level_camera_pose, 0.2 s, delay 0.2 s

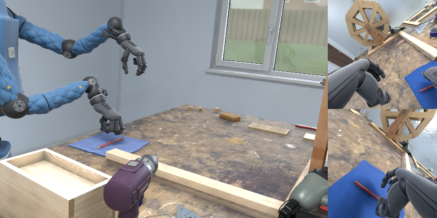R -188 409 1242, 0 100 0, 86 0 -51, 13, tips 17 26 107, 26 66 109, 6 44 75, -13 40 67. L -126 160 1387, 0 100 0, -93 0 37, 42, tips 17 -18 123, 26 -76 124, 6 -76 124, -13 -40 67. Camera 453, 2 22 97, 100 -7 0
R453602560500600500586500449013t500500500i500500500m500500500r500500500 L469540597500600500407500537042t500500500i500500500m500500500r500500500

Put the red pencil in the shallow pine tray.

R454609561500600500586500449013m500500501
